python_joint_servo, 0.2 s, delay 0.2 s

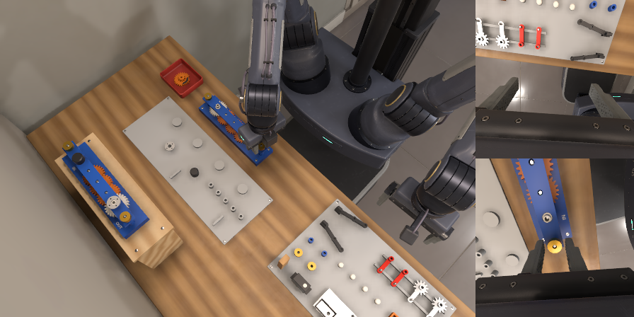R joints -43 28 -10 99 -13 65 142, 394 -21 70, -1 0 -100, -98 21 0, 32. L joints 11 -4 1 98 -20 83 -8, 342 355 169, 0 0 -100, 0 -100 0, 110. Torso joints 381. Base. Camera 723 279 990, -26 -32 -91, -71 70 -4
right.servo_j([-0.745, 0.492, -0.183, 1.736, -0.227, 1.130, 2.472])
right.gripper.move(0.032)
left.servo_j([0.190, -0.077, 0.023, 1.712, -0.345, 1.455, -0.136])
left.gripper.move(0.110)
torso.move(0.381)
base.move(0.000, 0.000, 0.000)

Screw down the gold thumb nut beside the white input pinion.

right.servo_j([-0.709, 0.490, -0.133, 1.735, -0.251, 1.137, 2.378])
right.gripper.move(0.036)
left.servo_j([0.190, -0.078, 0.023, 1.711, -0.345, 1.456, -0.136])
